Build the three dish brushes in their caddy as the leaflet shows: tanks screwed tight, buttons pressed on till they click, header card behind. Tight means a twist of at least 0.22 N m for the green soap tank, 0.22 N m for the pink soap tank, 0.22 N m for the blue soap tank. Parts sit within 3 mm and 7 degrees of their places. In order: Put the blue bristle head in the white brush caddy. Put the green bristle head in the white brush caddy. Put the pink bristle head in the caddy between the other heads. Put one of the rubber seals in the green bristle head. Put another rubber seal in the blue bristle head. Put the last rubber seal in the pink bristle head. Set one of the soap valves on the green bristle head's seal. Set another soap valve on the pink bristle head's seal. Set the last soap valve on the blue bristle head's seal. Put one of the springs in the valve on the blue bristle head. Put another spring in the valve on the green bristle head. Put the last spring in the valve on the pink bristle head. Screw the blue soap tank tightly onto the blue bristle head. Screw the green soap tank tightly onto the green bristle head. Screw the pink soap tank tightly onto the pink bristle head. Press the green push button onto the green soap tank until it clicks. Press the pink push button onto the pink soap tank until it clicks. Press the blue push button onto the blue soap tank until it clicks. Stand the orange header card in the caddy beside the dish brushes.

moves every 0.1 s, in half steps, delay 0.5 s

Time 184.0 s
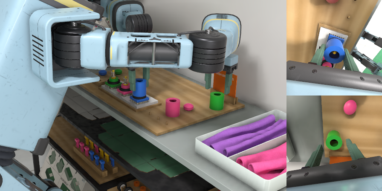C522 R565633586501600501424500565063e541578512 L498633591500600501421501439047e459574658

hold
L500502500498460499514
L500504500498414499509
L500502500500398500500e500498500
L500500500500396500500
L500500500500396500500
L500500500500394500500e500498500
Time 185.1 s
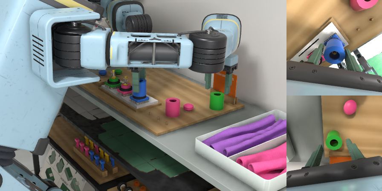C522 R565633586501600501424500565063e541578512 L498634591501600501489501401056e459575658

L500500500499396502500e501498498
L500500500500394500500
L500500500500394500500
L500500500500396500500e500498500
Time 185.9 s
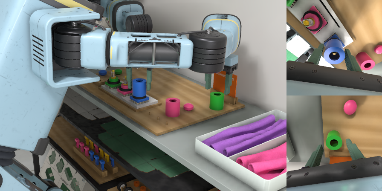C522 R565633586501600501424500565063e541578512 L498633591501600501600500491056e459574658

L500502500500598500500
L500502500500604500500e499500502
L500502500500604500500
L500502500500604500500
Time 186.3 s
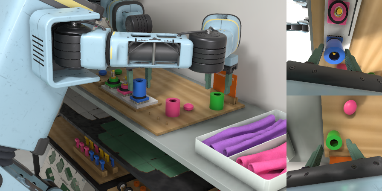C522 R565633586501600501424500565063e541578512 L498633591500600501584499555048e459574658

L500502500500602500500
L499502502502604501500e500496500
L499502502502602501500
L499502502501604498500
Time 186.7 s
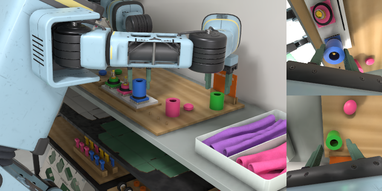C522 R565633586501600501424500565063e541578512 L498634591501600500599499486048e459574658

L499502502501604498500
L499502502502596501500
L500502500502560501500
hold
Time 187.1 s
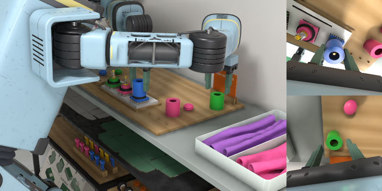C522 R565633586501600501424500565063e541578512 L498634591500600500561500421048e459574658

hold
hold
R500516500 L499500502500504500490
R500530500 Le500492500
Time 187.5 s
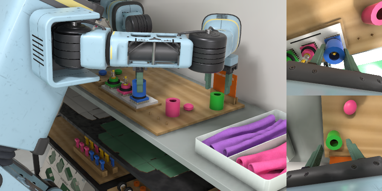C522 R565633586501600501424500565063e541578512 L498634591500600500494500400048e459575658

R501538498497500501500
R502538501498500499491
R500530500
R498518499500500500477 L501502503501502498514
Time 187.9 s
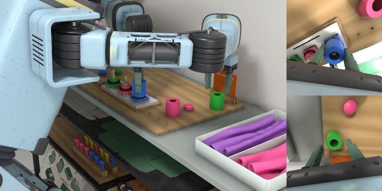C522 R565633586501600501424500565063e541578512 L498634591500600500491500400048e459575658

R500508500
hold
hold
hold
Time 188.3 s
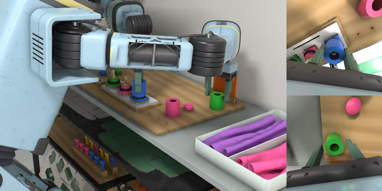C522 R565641586501600500424501565054e541582513 L498634591500600500491500400047e459574658

L501498498
hold
hold
hold
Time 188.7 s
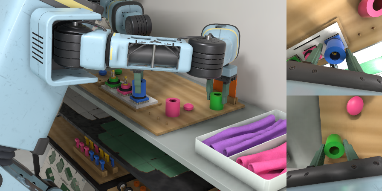C522 R565642586501600500424501565047e541582513 L498634592501600500490500401061e458574658

hold
R499504502 L500498500
R492496504500496500500 L500478500
R485490507 L501454503500494500488
R482482509500496500500 L499428504500466500500
R479480510500494500500 L496410509500436500500e492442504
R469480513500492500500 L488410528500416500500
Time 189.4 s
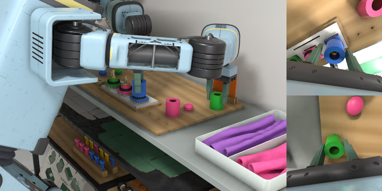C522 R565642586501600500424501565047e541582513 L498634591501600500490500401061e459574658

R461480517499490502500 L479422551500406500500
R456478521499488502500e500494510 L469448573497402501500e450464558
R451476522500486500500e501488513 L464470587497400501500e438472569
R434472530500482500500 L461486592499400502500e430480571
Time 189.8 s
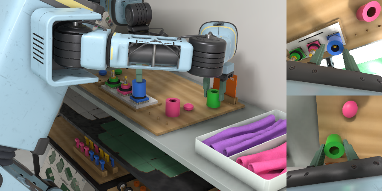C522 R561639588501600500422501562047e541581513 L497619592501600501515500401049e458566659

R419466537502478501500 L459498591500402500500
R411464541502476501500 L460506594500404500500
R407466540499476502500 L460510597499402502500
R407468540499476502500 L460512594499402502500e420500549
